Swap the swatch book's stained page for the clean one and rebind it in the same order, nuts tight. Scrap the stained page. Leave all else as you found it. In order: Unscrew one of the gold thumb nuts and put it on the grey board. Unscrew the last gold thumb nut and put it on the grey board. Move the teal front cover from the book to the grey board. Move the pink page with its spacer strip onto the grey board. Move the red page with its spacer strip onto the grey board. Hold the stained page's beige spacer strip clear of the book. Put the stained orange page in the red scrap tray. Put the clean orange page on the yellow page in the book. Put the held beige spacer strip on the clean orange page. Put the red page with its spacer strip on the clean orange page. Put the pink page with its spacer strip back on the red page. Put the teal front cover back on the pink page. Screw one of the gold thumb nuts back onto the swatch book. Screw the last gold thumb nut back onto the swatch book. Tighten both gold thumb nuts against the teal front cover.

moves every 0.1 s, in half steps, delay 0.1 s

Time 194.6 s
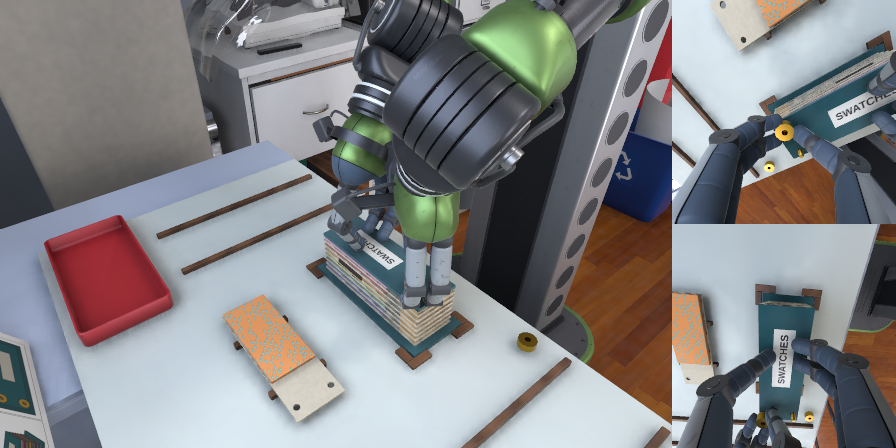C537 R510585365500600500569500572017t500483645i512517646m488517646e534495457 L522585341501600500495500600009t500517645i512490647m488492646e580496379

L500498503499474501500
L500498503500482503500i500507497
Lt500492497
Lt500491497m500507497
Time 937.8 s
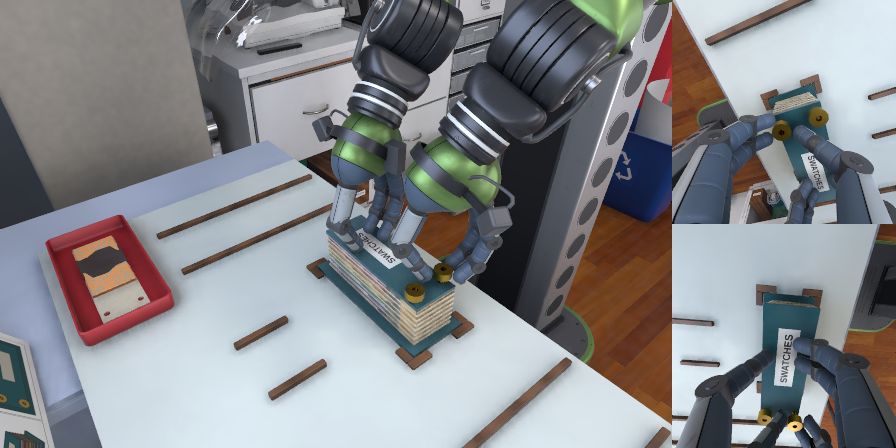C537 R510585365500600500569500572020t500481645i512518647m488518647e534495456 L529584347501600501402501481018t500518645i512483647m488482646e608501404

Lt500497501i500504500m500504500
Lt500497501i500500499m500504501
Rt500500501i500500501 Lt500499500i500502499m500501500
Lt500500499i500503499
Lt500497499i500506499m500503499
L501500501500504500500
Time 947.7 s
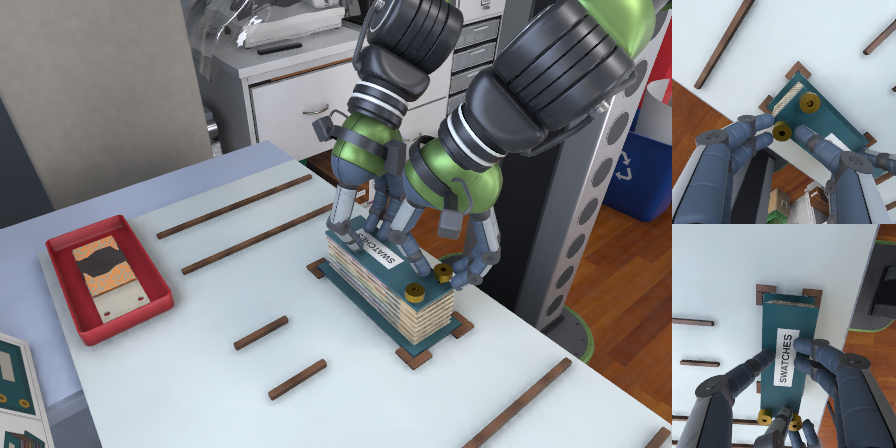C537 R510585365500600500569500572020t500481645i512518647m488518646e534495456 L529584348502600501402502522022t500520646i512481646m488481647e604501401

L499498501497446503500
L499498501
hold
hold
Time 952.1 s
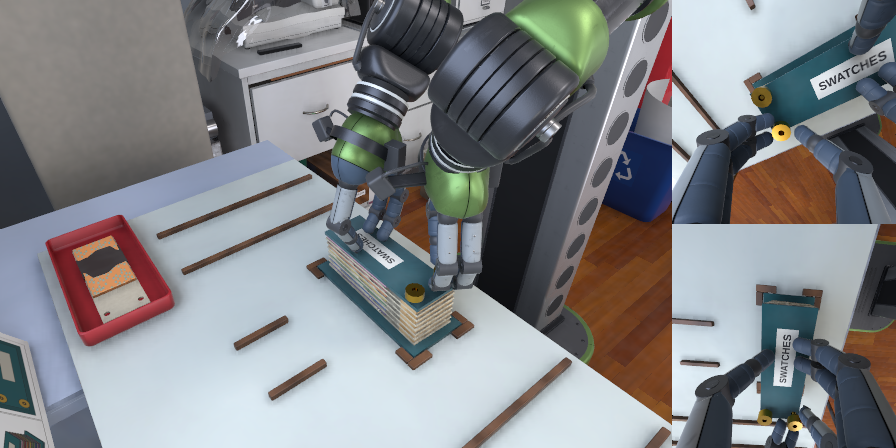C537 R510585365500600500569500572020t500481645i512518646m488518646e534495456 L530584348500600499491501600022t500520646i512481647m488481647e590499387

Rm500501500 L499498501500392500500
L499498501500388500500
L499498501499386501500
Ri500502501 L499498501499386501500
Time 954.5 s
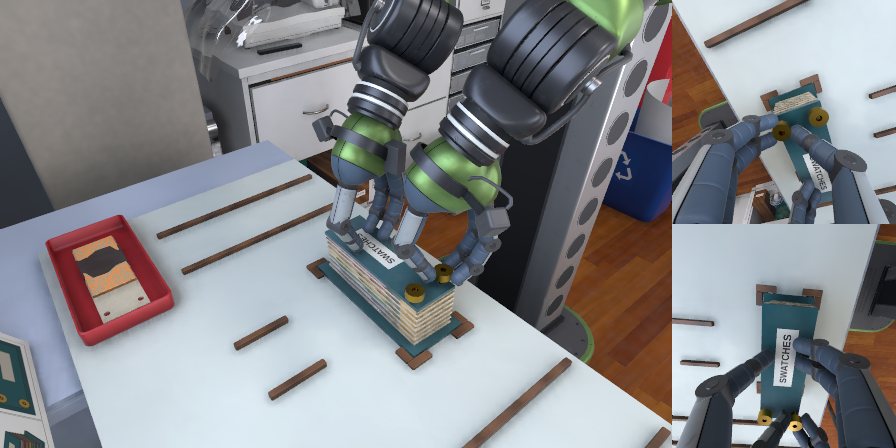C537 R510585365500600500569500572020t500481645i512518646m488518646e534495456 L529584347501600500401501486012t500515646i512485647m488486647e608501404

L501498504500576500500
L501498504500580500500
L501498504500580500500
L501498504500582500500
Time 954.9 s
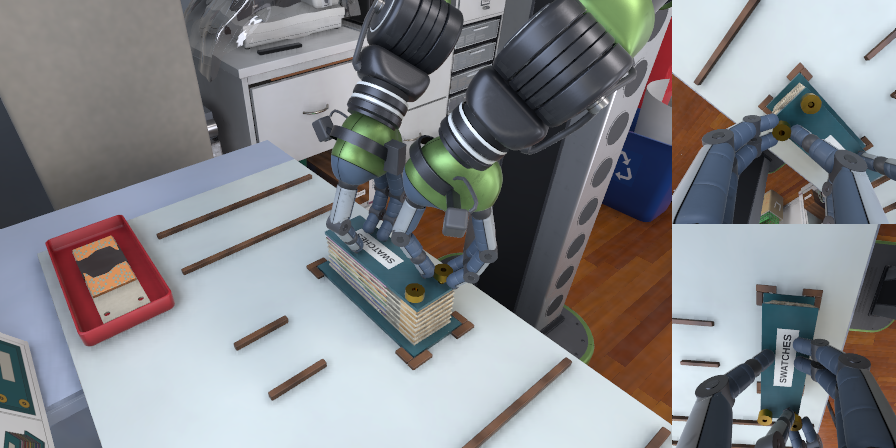C537 R510585365500600500569500572020t500481645i512518646m488518646e534495456 L529584348501600499405502531011t500515646i512486646m488487647e604501401

Ri500502502 L503498503501582501500
L503498503503580500500
L501498501501580499500
L501498501501580499500
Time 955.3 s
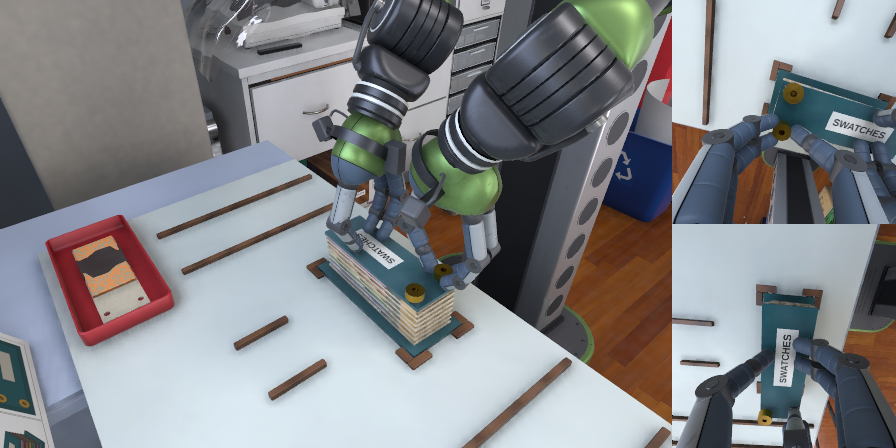C537 R510585365500600500569500572020t500481645i512518647m488518646e534495456 L529584348500600499432501573011t500515646i512486646m488487647e599501396

Ri500503501 L503498503500580500500
L503498503500580500500
L501498501500580500500
L501498501501566499500
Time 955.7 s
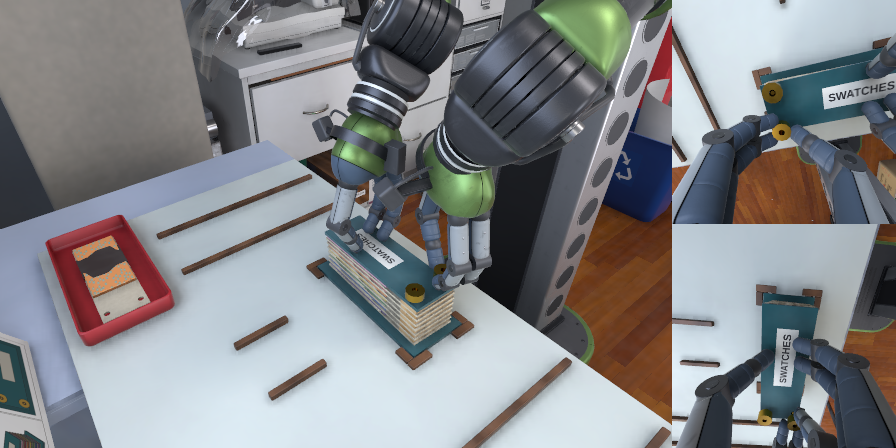C537 R510585365500600500569500572020t500481645i512518647m488518646e534495456 L530584348500600499475501597011t500515645i512485646m488487647e593500390

L501498501501538499500
Rt500501500
hold
hold
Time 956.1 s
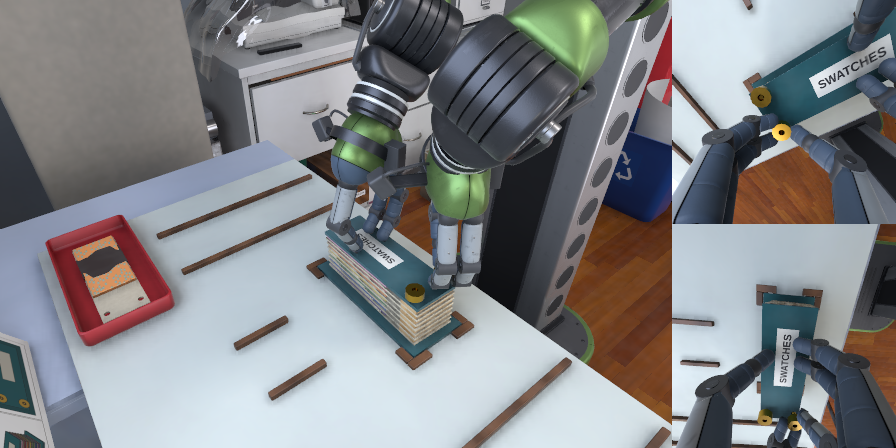C537 R510585365500600500569500572020t500481645i512518647m488518646e534495456 L530584348500600499498501600011t500515645i512485646m488487647e590499387

Lt500497499m500502499
Lt500499500i500501500m500501500
Rt500499500 Lt500501500i500499500m500499500
Lt500502500i500498500m500498500
Lt500504500i500496500m500496500
Lt500504500i500496500m500496500
Lm500496500
Li500499500
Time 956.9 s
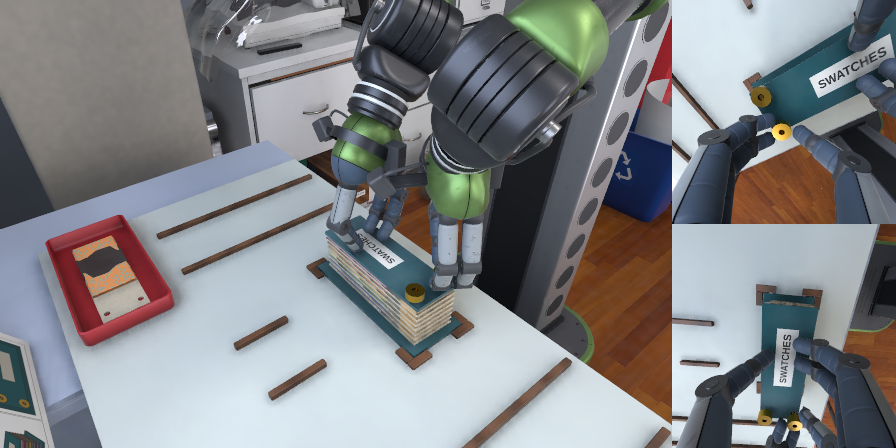C537 R510585365500600500569500572020t500481645i512518646m488518646e534495456 L530584348500600499498501600020t500519646i512481647m488483647e589499387

L500500503500494500500
L499500501500462500500
L499498501499426499500
L499498501497398500500
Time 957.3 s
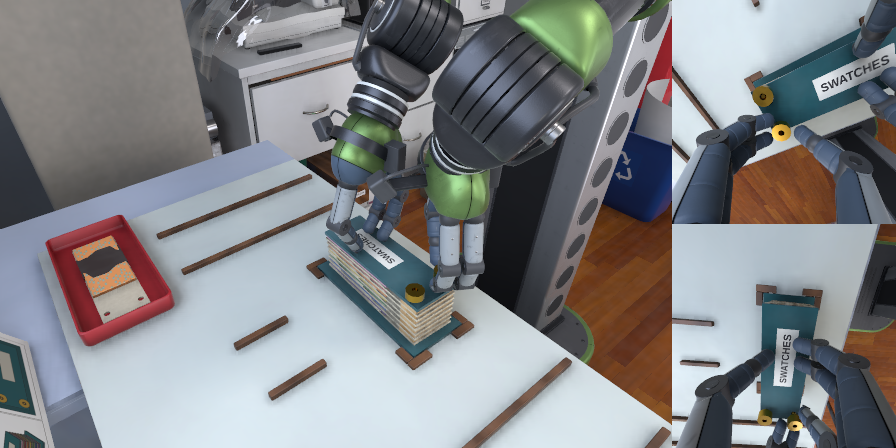C537 R510585365500600500569500572020t500481645i512518646m488518646e534495456 L530584348501600499485501599022t500520646i512481647m488481647e590499388

L499498501499390501500
L499498501500388503500
L500498500499388501500
L500500500499386501500
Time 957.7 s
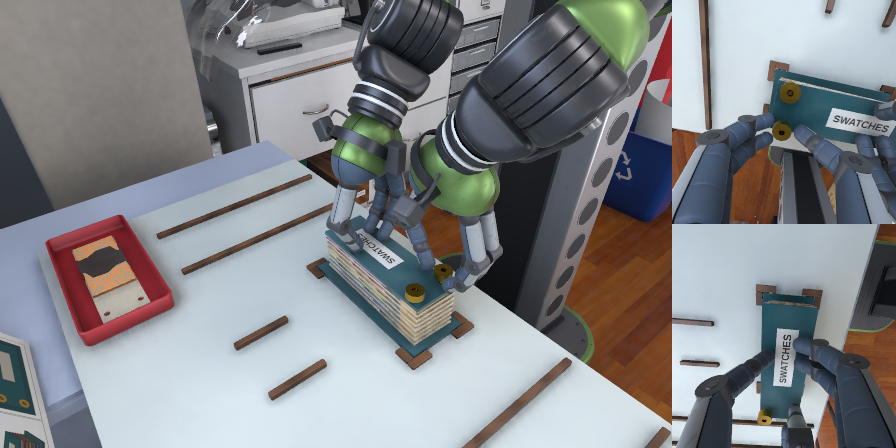C537 R510585365500600500569500572020t500481645i512518646m488518646e534495456 L529584348502600500427501568022t500520646i512481647m488481647e597501394

L500500500499386501500
L500500500499386501500
L500498500499394501500
L497498500499426501500
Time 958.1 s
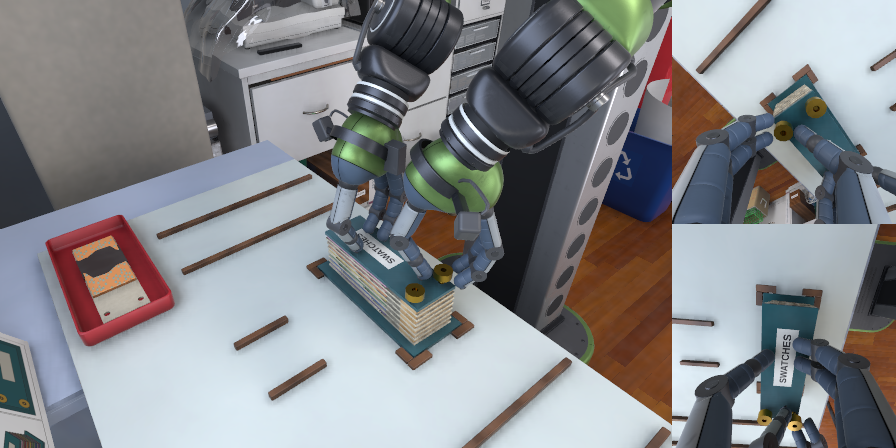C537 R510585365500600500569500572020t500481645i512518646m488518646e534495456 L530584347502600501400502504022t500520646i512481647m488481647e605501402

hold
hold
Rt500500501
Ri500503502
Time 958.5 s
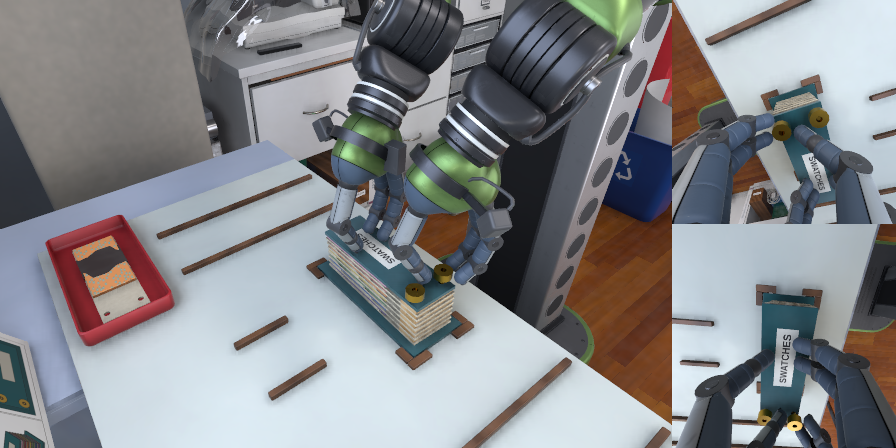C537 R510585365500600500569500572020t500481645i512518647m488518646e534495456 L529584347501600501402501481022t500520646i512481647m488481647e608501404

Lt500495500i500504500m500505500
Lt500494500i500505500
Rt500499500i500503501 Lt500494500i500505500m500505500
Lt500499500i500501500m500501500
Lt500497498i500502499m500502499
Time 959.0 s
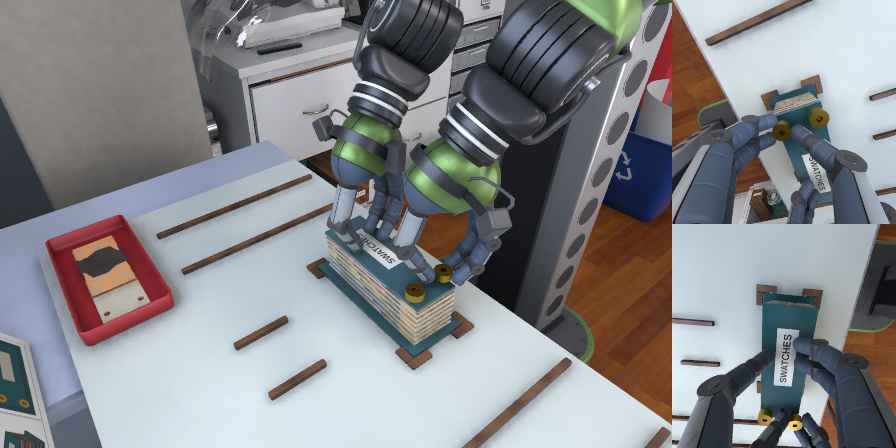C537 R510585365500600500569500572020t500481646i512518647m488518646e534495456 L529584347501600501402501481013t500515645i512485647m488486647e608501404

hold
Rt500499500 Lt500496499i500503499m500503499
L501498501
L501498501499504501500
L501498501499526501500
L501498504500554500500
L501498504500572500500
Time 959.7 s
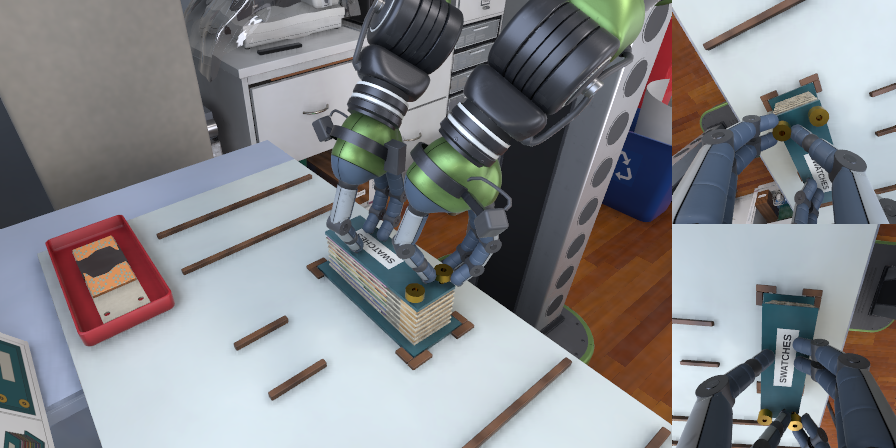C537 R510585365500600500569500572020t500481646i512518647m488518646e534495456 L529584347501600500401501490012t500515646i512485646m488486646e608501404

L501498504500580500500
L500498503500580500500
L500498503500580500500
L501498504500580500500
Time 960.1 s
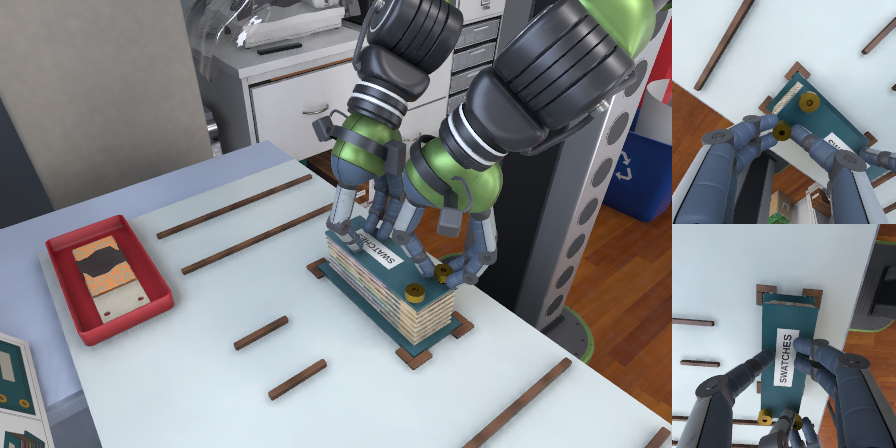C537 R510585365500600500569500572020t500481646i512518647m488518646e534495456 L529584348501600499407501537011t500515646i512485646m488487646e604501401

L501498504501582499500
L503498503501582499500
Ri500503501 L503498503501580499500
L503498503501580499500
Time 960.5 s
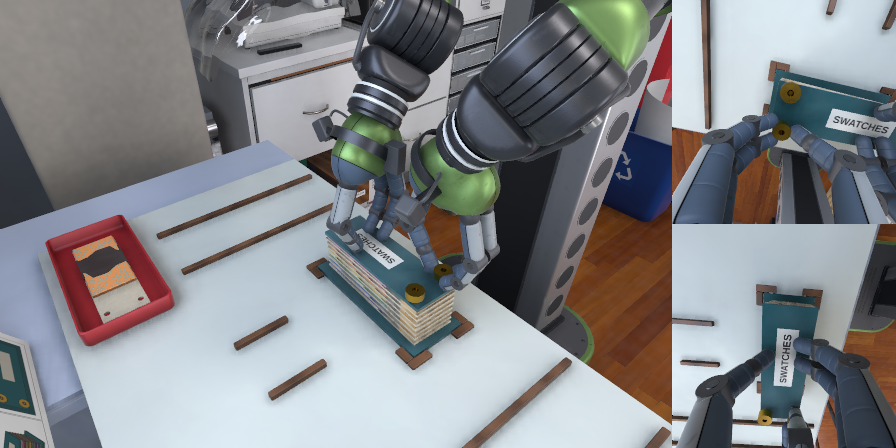C537 R510585365500600500569500572020t500481646i512518647m488518646e534495456 L529584348501600499437502577011t500515646i512485646m488487646e598501395

L501498501501580499500
L501498501500580500500
L501498501500574500500
L501498501500552500500
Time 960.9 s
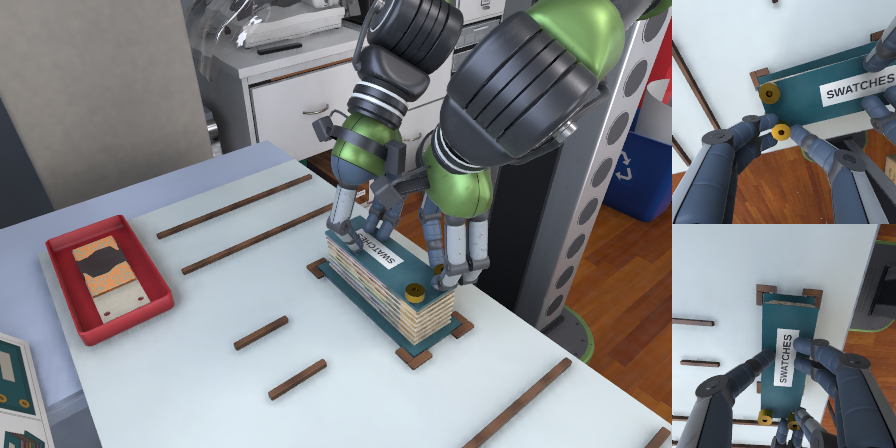C537 R510585365500600500569500572020t500481645i512518646m488518646e534495456 L530584348500600498481502598011t500514646i512485646m488487646e592500389

L501498501501526499500
hold
hold
hold
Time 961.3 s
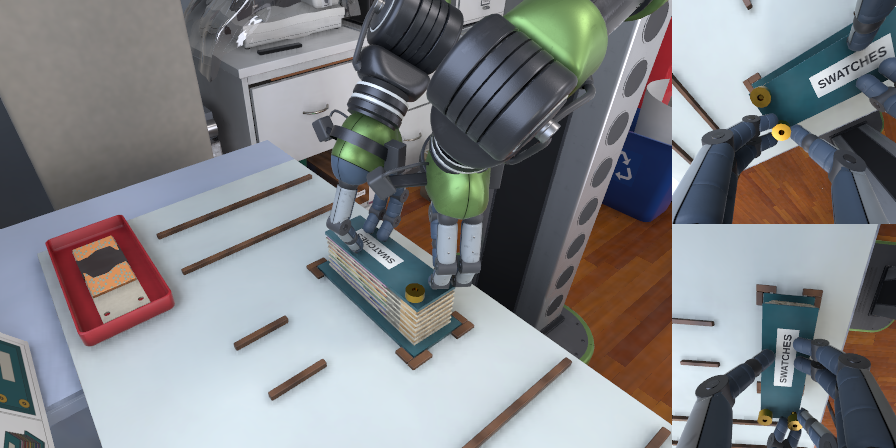C537 R510585365500600500569500572020t500481645i512518646m488518646e534495456 L530584348500600499498501600011t500514646i512485646m488487646e590499387

Lt500498499i500501500m500501500
Rt500499500i500502501 Lt500501500i500501500m500501500
Lt500502500i500498500m500498500
Lt500503500i500497500m500497500
Rt500499500 Lt500504500i500496500m500495500
hold
Lt500503500i500499500
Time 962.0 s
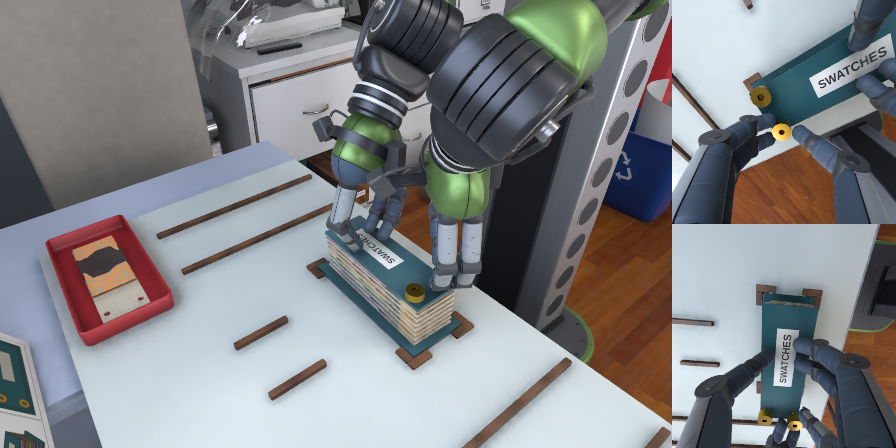C537 R510585365500600500569500572020t500481645i512518646m488518646e534495456 L530584348500600499498501600019t500518646i512482647m488483647e589499387

hold
L500500503500480500500
Rm500501501 L500500503500442500500
L499500501500410500500
Rt500500501i500502502 L499498501499392501500
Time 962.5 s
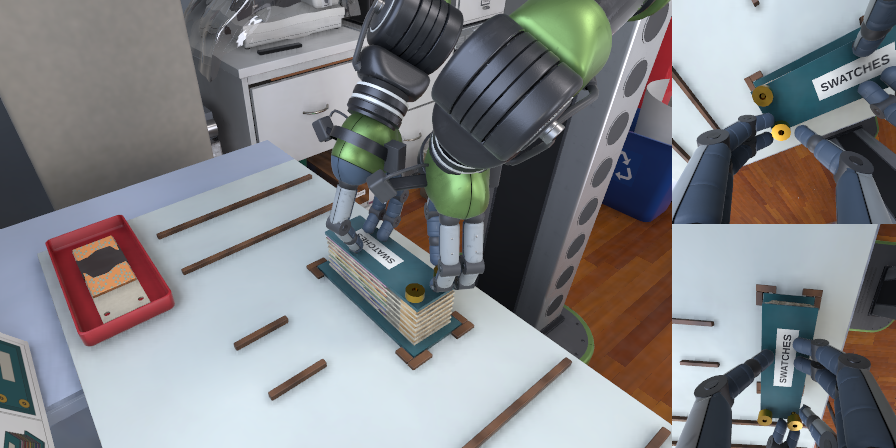C537 R510585365500600500569500572020t500480645i512518646m488518646e534495456 L530584348501600499485501599022t500521646i512481647m488481647e591500388

L499498501499388501500
Rt500501500 L499498501499388501500
L497498500499388501500
L499498499499386501500
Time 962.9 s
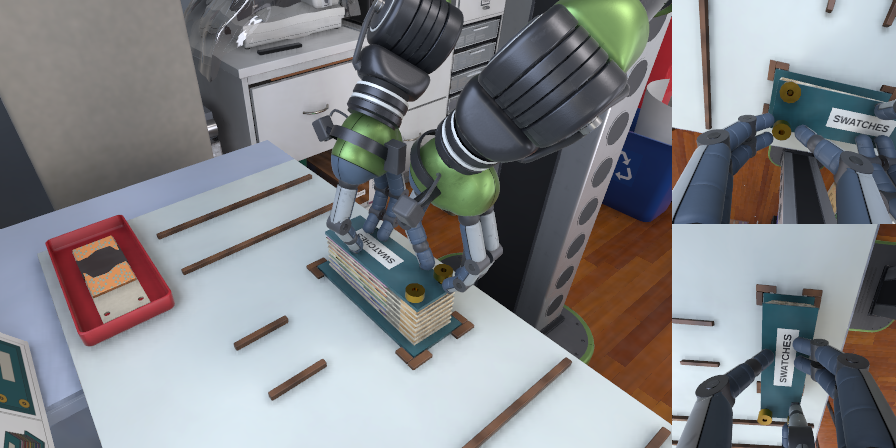C537 R510585365500600500569500572021t500480646i512518647m488518647e534495456 L529584348502600500427502568022t500521646i512481647m488481647e598501395

Ri500503501m500501500 L500498500499386501500
L500500500499388501500
L500498500497408503500
L499498501497446503500
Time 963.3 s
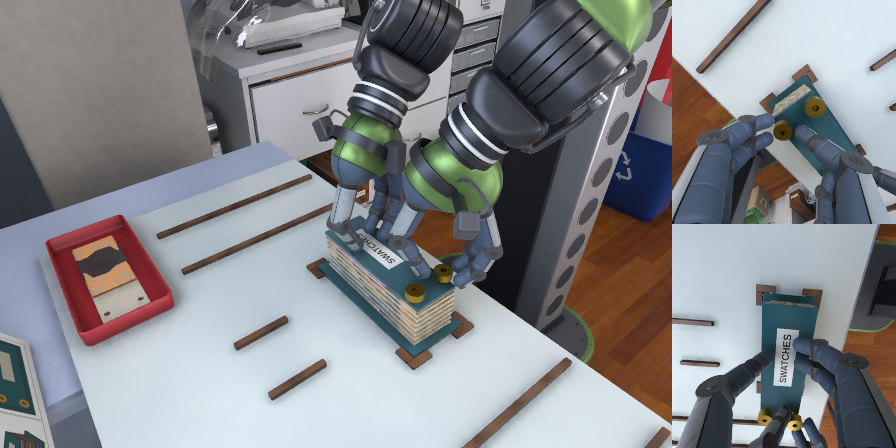C537 R510585365500600500569500572020t500481645i512518647m488518647e534495456 L530584347502600501400502504022t500521646i512481647m488481647e606501402

Ri500503501m500501500 L499498501
hold
hold
hold
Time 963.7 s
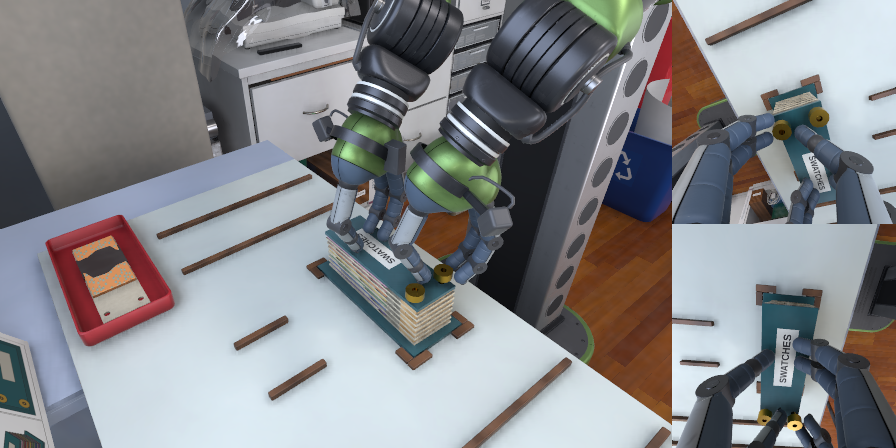C537 R510585365500600500569500572020t500481645i512518647m488518647e534495456 L529584347501600501402501481022t500521646i512481647m488481647e608501404

L501500501500500500500t500494500i500505500m500505500
hold
Rt500499500 Lt500494500i500506500m500505500
Lt500497499i500503499m500502499
Lt500497498
